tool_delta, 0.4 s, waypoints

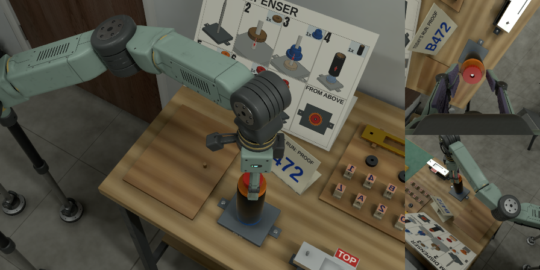R 66 812 439, 1 100 1, -6 1 -100, 58. Camera 1005, -3 83 55, 100 4 0

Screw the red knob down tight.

R501500500500500442500
